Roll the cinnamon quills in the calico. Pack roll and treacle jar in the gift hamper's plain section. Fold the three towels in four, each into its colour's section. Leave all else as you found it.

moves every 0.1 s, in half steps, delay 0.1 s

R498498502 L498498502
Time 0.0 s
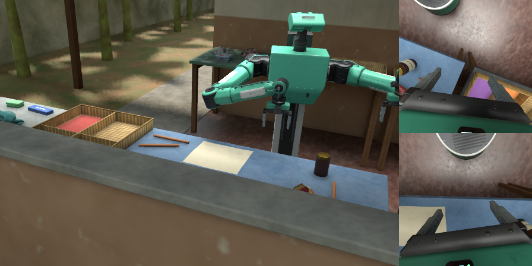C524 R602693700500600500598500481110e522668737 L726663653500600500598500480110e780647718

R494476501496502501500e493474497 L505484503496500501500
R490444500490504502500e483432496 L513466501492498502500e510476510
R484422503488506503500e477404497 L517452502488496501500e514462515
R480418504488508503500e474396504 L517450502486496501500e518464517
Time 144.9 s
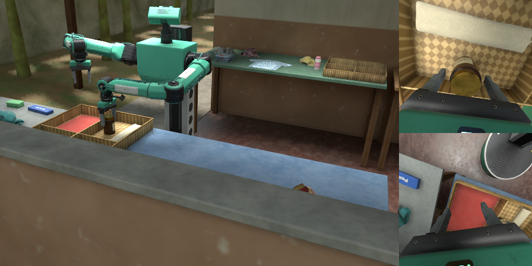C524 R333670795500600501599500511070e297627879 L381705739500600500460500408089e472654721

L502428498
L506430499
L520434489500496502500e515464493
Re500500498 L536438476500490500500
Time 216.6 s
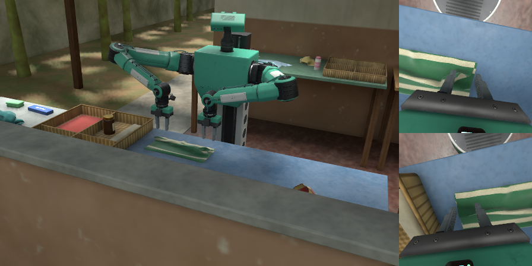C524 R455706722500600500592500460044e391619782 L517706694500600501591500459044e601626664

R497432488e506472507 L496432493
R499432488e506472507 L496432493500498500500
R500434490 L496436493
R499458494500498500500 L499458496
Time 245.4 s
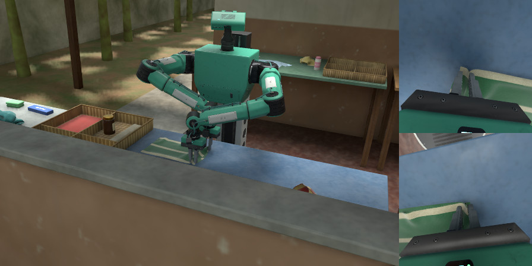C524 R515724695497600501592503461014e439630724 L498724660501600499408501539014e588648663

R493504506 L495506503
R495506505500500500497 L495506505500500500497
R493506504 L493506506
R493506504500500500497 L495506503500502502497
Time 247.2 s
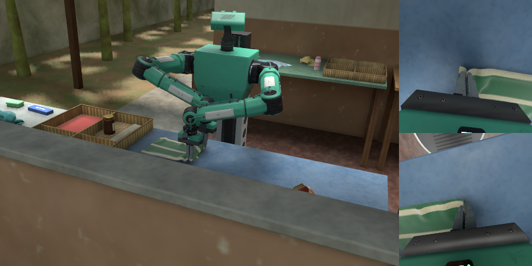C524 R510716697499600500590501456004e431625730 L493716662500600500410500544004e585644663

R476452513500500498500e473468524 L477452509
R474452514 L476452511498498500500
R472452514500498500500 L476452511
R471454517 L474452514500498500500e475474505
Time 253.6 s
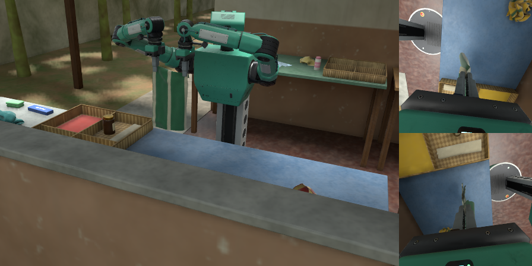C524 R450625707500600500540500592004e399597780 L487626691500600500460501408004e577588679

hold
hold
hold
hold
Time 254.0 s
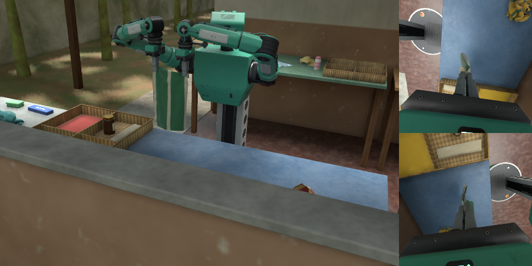C524 R450625707500600500540500592004e399597780 L487626691500600500460501408004e577588679

hold
hold
hold
hold
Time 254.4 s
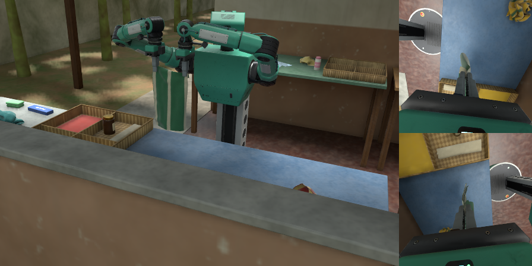C524 R450625707500600500540500592004e399597780 L487626691500600500460501408004e577588679

hold
hold
hold
hold
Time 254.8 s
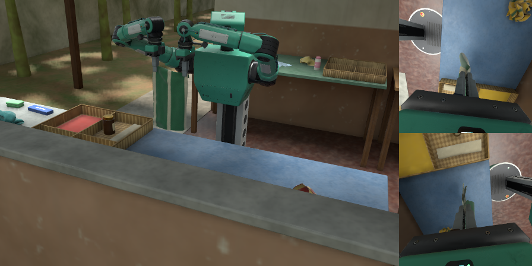C524 R450625707500600500540500592004e399597780 L487626691500600500460501408004e577588679

hold
hold
hold
hold
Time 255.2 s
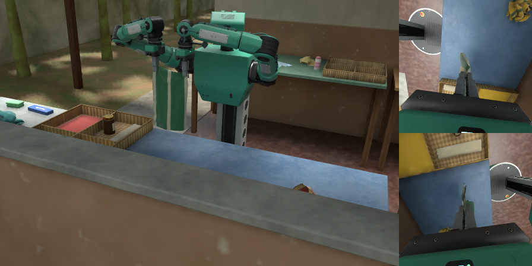C524 R450625707500600500540500592004e399597780 L487626691500600500460501408004e577588679

hold
hold
hold
hold
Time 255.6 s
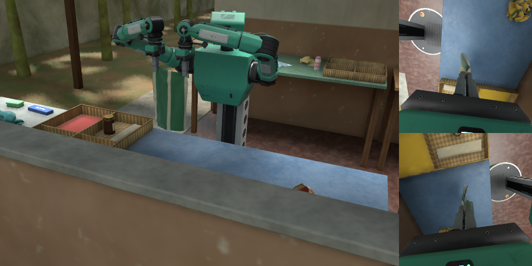C524 R450625707500600500540500592004e399597780 L487626691500600500460501408004e577588679

B500499500
B501495500
B502489500
B504481499
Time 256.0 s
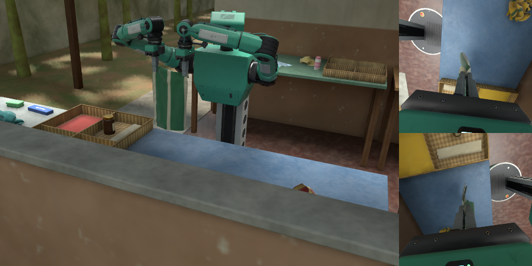C524 R449625707500600500540500592004e397597780 L485626691500600501460501408004e575588680

B506474499
B507467499
L498498502 B508461499
B509455498
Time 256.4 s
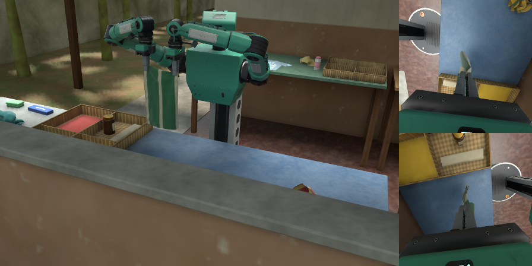C524 R434625710500600500541500591004e383597784 L471626695500600501460501408004e561588683

B510450498
B511445498
B513441498
B513437498
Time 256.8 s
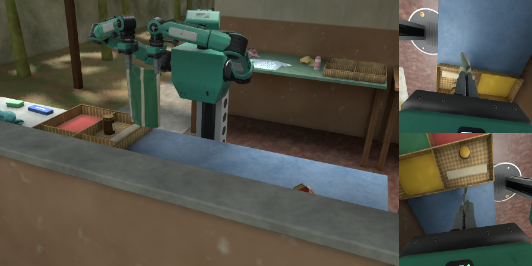C524 R410625716500600500541500591004e360597790 L446626701500600500459501409004e536588688

B514433498
B514432498
B514431497
B514431497
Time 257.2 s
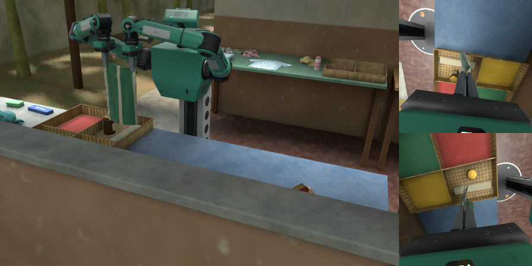C524 R379626724501600500542500591004e330597798 L415626708501600500459501409004e506588695

B515430498
B514431498
B513433498
B513435498
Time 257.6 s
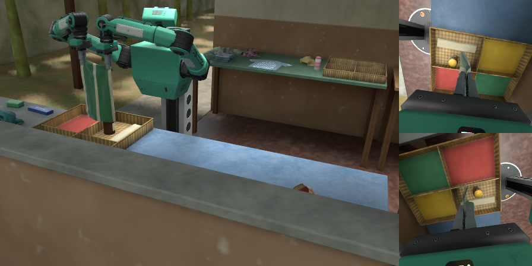C524 R348626732501600500542500591004e300597807 L385626716501600500458501409004e475588702

B513439498
B512443498
B511447498
B510452498
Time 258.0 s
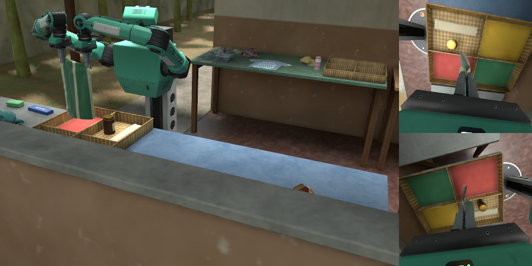C524 R322625739500600500543500590004e274597813 L359626722501600500457501410004e449588708

B509459498
B507465499
B506470499
B505477499
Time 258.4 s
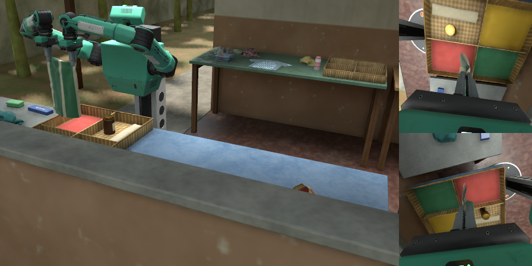C524 R306625743500600500543500590004e258597818 L342626727501600500457501410004e433588712

B503485500
B501492500
hold
hold
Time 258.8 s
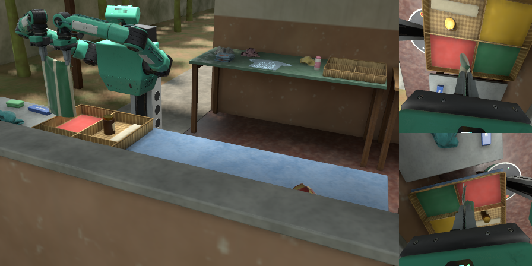C524 R302625745500600500543500590004e254597819 L338626728501600500457501410004e429588713

hold
hold
hold
hold
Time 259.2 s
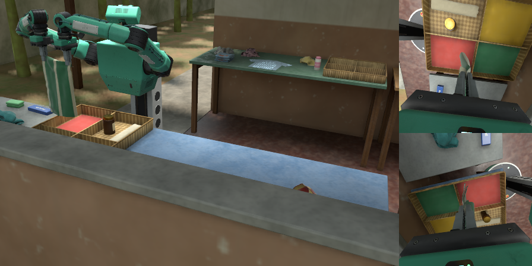C524 R302625745500600500543500590004e254597820 L338626728501600500457501410004e428588713

hold
hold
hold
L502498502
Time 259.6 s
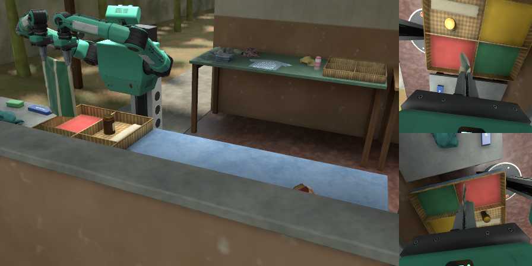C524 R302625745500600500543500590004e254597820 L338626728500600500457501410004e428588713

hold
hold
hold
hold
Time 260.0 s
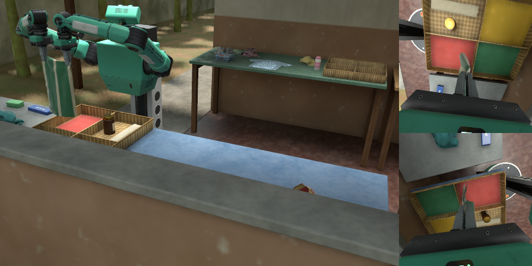C524 R302625745500600500543500590004e254597820 L338626728501600500457501410004e428588713

hold
hold
hold
hold
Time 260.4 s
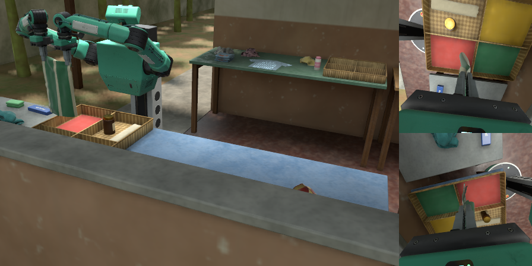C524 R302625745500600500543500590004e254597820 L338626728501600500457501410004e428588713

hold
hold
hold
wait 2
R508506490 L509506492
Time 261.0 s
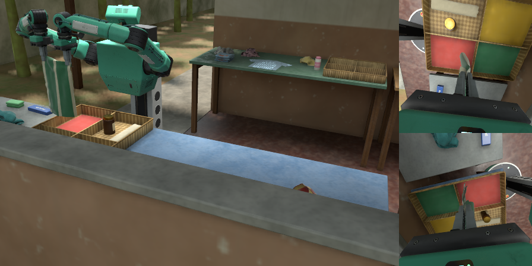C524 R302625745500600500543500590004e254597820 L338626728501600500457501410004e428588713

R514516479500496500500 L514516481500498500500
R516520472 L517520476500496500500
R516520472500496502500 L515518476
R515518476498496502500 L514516479498496500500
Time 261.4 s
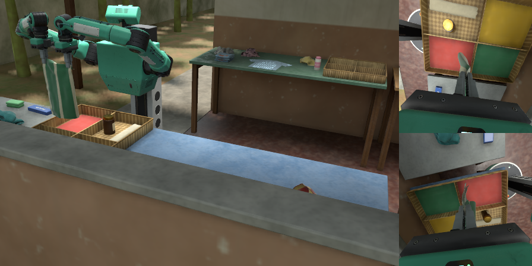C524 R304629740500600501542499591004e256598814 L340629724501600501458501409004e431591711

R512518479498496500500 L512518481
R508522488 L508524490
R503530495 L503530495
R500532500 L502532500e502514491
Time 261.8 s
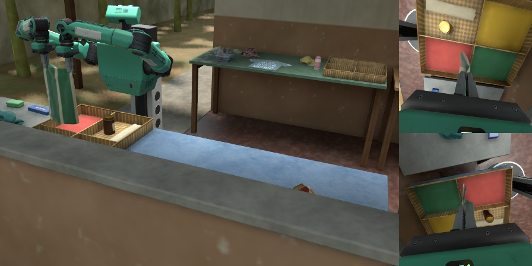C524 R306634736500600500540500592004e256600811 L342634720500600500460500409004e433594709

R502532502 L502532502e503512493
R503530503 L502532502e500516492
R500530502 L502532502e500518492
R500532500 L502532500e500518492
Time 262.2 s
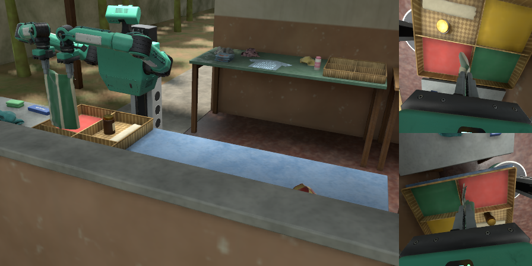C524 R306642736500600500540500592004e254603811 L342642720500600500460500408004e433597707

R500532498 L502530498e498518492
R492524483498500502500e502508489 L494520483498500502500e494514493
R487514468497500503500e507504484 L489512468497500503500e491512496
R486510462496500501500e508506480 L487510460496500501500e487512497
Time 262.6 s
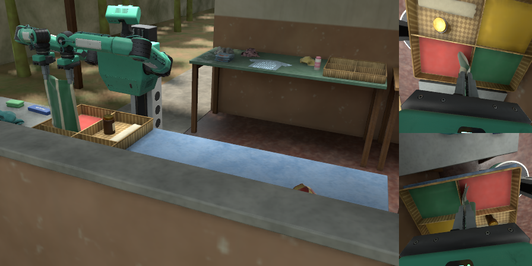C524 R304648733499600499540501592004e254605810 L341647717499600499460499409004e433599706

R485510460496500501500 L485510460496498501500e485512497
R485508460495500503500 L483508461495498503500e487512497
R486508462495500503500 L486508462495500503500e487512499
R486508462495500503500 L488510462494500501500e485512499
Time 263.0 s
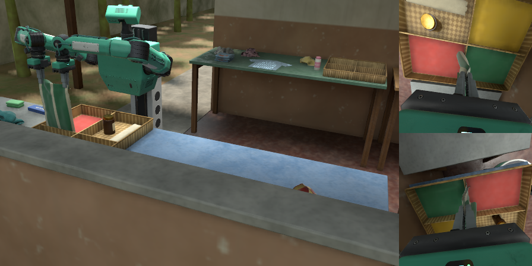C524 R301650724498600496540504592004e256607806 L337650708498600496460496408004e430601706

R486510462 L486510462494500501500e485512499
R485514460495498503500 L484514463495500503500e485514497
R483518459493500504500 L485518460495500503500e485516497
R483518461493500504500 L487520458493500504500e487516497
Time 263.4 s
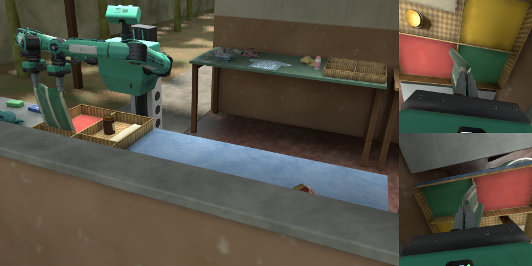C524 R297654715497600493539508592004e258609801 L333653699497600493460492409004e427604705

R486520462493500504500 L487522458493500504500e487518497
R484520463491500504500 L485524460493500504500
R483520461493500504500 L485522460493498504500
R481520461493500504500 L485520460493500504500
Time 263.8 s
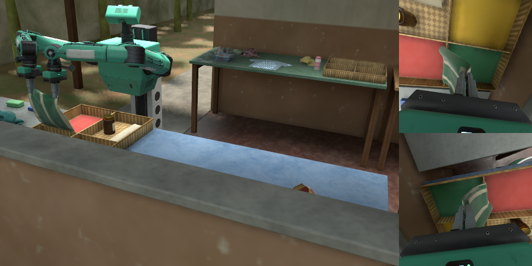C524 R293658706494599488540513591004e259611797 L329659690495599488460487409004e425607705

R483522459493500504500 L485522460492500502500
R486524462491500504500 L486524462490500502500
R486526464491500504500 L488528466491500504500
R487528466491500504500e508514482 L489528468491500504500e487516499
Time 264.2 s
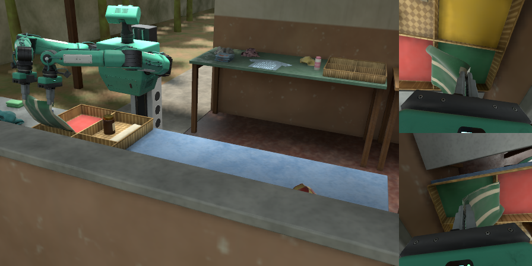C524 R289664697492598483539519590004e260615793 L325664681493598483460481410004e422612704

R487528466491500504500 L486526464491500504500e484514501
R487528466491500504500 L486528464491500504500
R486530464491500504500 L486530464491498504500
R486530464491500504500 L486530464493498504500
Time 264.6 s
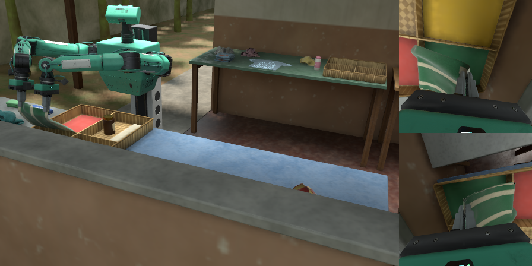C524 R286671689490597477539525589004e262619790 L322671673490597477461475411004e419615704

R487530466493500504500 L487528466493500504500
R488528472493500504500 L490528472493500504500
R489528476493500504500 L490528473493500504500
R489528478493500504500 L491528475493500504500
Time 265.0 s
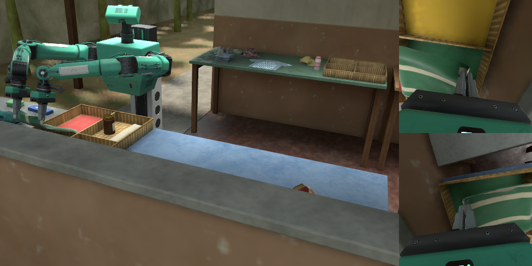C524 R282678682488595472538531587004e263623787 L319678666488595472462469413004e416620704

R491528477495500503500e513516483 L491530475493500504500
R491530475495500503500e514516481 L491530475494500501500e478520505
R491528475495500503500 L491530477494500501500
R491530477494500501500 L491528475495500503500
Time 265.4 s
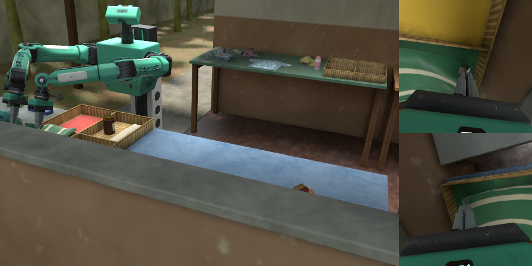C524 R280685676486594468537535586004e265626784 L316685660486594468462465414004e412624704

R491530477495500503500 L493530475495500503500
R491530475495500503500 L493532475495500503500
R489536478495500503500 L493534475494500501500
R489536478 L491536475494500501500
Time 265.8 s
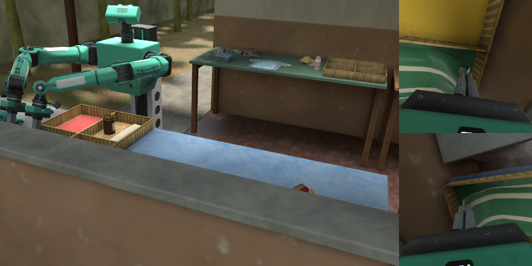C524 R277693670484592465537538585004e267632781 L314692654484592465463461416004e409630705

R491536477496500501500 L491538477
R493534477494500501500 L493538479497500503500
R495532478495500503500 L496532480495500503500
R497518488 L497518488
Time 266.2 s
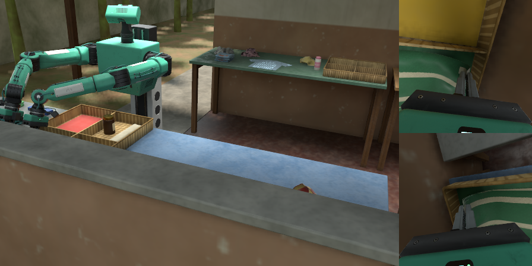C524 R275701665484591462536541584004e270638777 L311701649483591462463459417004e405636706

L500504498
hold
hold
hold
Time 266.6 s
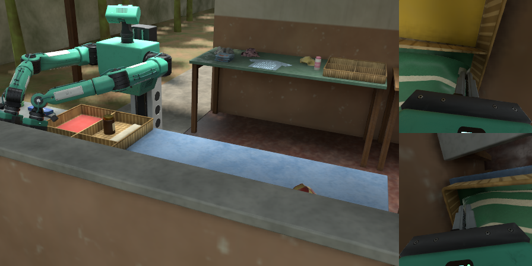C524 R275703664483591461536542583004e271638777 L311703648483591461463458417004e405637707

hold
R504498501 L504498501
hold
hold
hold
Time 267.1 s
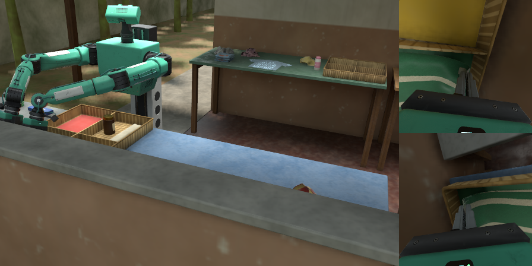C524 R275703664483591461536542583004e271638777 L311703648483591461463458417004e405637706

L504498501
R506496509502500500500 L508498509502498500500
R512498520507500496500e503494497 L515498521507498496500e498496500
R514498528511500496500 L519498531511500494500
R517498531513500495500 L519496533513500493500
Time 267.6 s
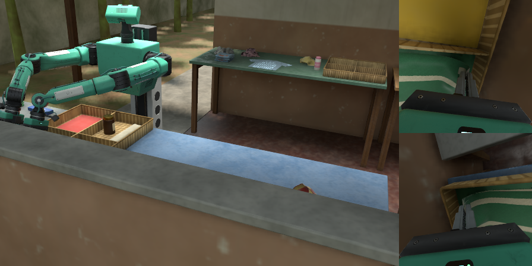C524 R276703666485592465537539585004e270636777 L313703651485592464463461415004e407635706

R517500531513500493500 L517498533513500495500
R515500532513500493500 L517498531511500496500
R515502532513500495500 L515504533511500496500
R517510533511500496500 L516512535513500495500
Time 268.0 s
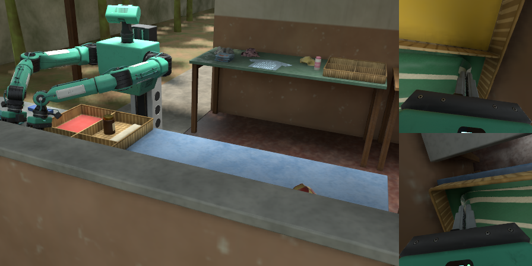C524 R280703673489596474538529588004e269636779 L316703657488596473462471412004e409635704

R516516535511500496500 L518518535513500493500
R516520537513500495500 L518518535513498493500e498508502
R516518535513500495500e502508498 L516516535513498495500
R516518537513500495500e502500498 L518514535513500495500
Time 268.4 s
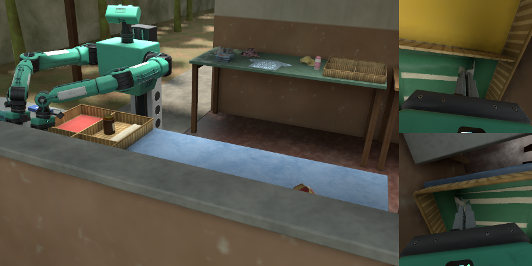C524 R283708680492598483539519590004e267638780 L319707665493598482461481410004e411636704

R515514533511500496500 L518516535511500496500
R515520532511500496500 L517522533511500496500
R512514528511500494500 L514516526511500496500
R512516528511500496500 L514516526511500496500
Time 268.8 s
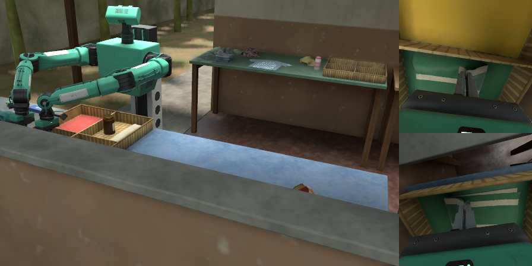C524 R286712687496600491539510591004e266639782 L322711672496600491461490409004e412638703

R511512522509500496500 L511512522507500496500
L506506511503500497500
hold
hold
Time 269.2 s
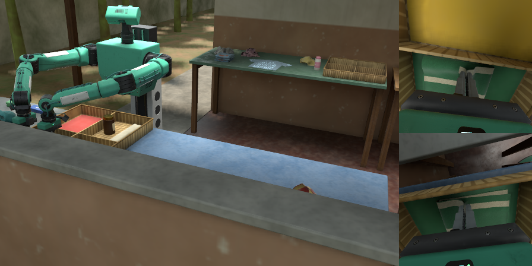C524 R287714690499600496540504592004e266640782 L324714675499600496460496408004e412640703

hold
hold
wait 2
R506502511502500502500 L509502512502500500500
R511508522504500501500 L513508522504500499500
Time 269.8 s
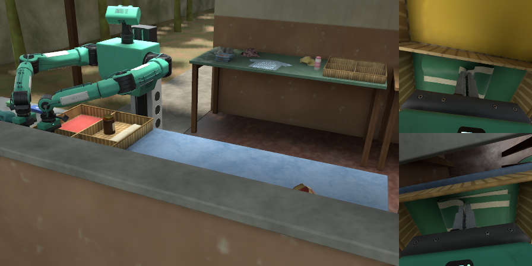C524 R287714690499600496540504592004e266640782 L324714675499600496460496408004e413640703

R514508526504500499500 L516510525504500499500
R513508524504500499500 L513510524504502499500
R513508524504500499500 L513510524503502497500
R511508522504500499500 L515512523503500497500
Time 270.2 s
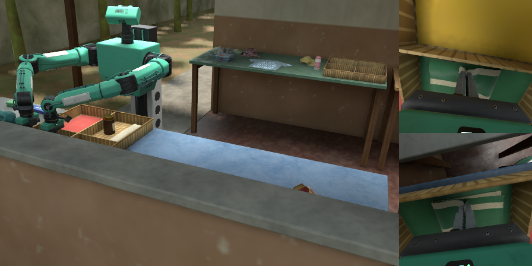C524 R290716695499600499540501592004e264641784 L326716680499600499460499409004e416641702

R511508520 L512510520504500499500
R511506520 L510506518
R508504519e497498503 L510504518
R506504517 L510506518
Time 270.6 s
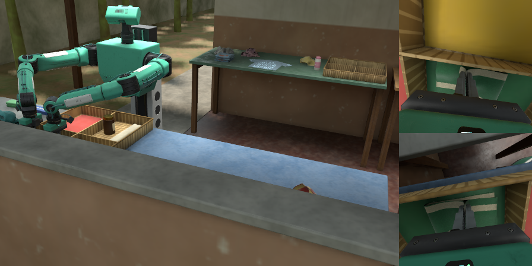C524 R292718700499600500540500592004e262641786 L329718684500600501459501409004e418642701

R508504517 L510506516
R508506519 L510506516
R505506513 L506504511
R504506509 L504504509
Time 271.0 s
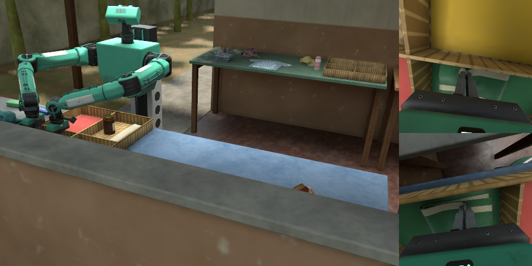C524 R293719703499600500540500592004e261641787 L330720688500600501460500409004e420642700

R504508507 L504506507
R502508508 L503506505
R501506506 L503504503
hold
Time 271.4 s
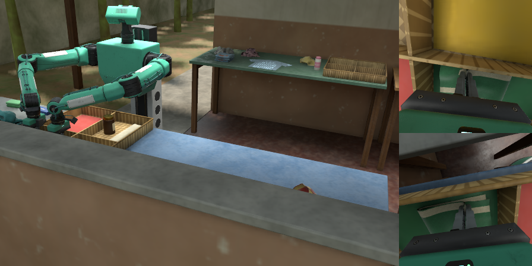C524 R294721704499600500539500592004e260642788 L330721689500600501459501409004e420643700

hold
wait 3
R503502503500500500514 L502500502500500500514
R504500507500500500506 L505500505500500500507
R504500509502500500508 L506500509500500500508
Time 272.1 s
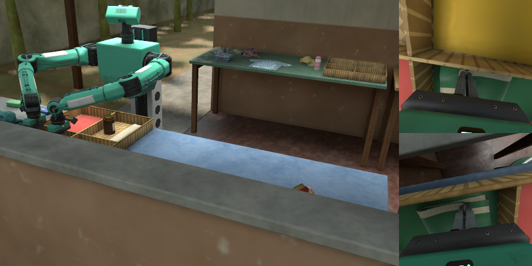C524 R294721705499600500539500592018e260642788 L331722689500600501459501409017e420643700

R506496509 L504496511
R506498509500500500507 L504496509500500500507
R504498509 L506498509
R504498509500500500508 L506498509500500500508
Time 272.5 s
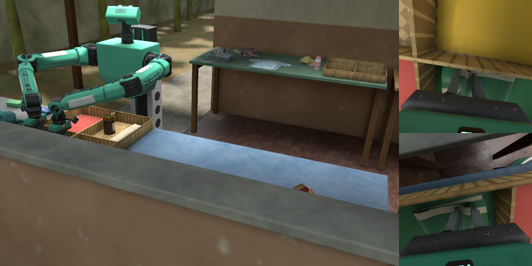C524 R295721706499600500540500592025e259642789 L331722691500600501460501409025e421643700

R506498509 L506498509
R506498509500500500507 L506498509500500500507
R504498509 L504498509
R504498509500500500508 L504498509500500500508
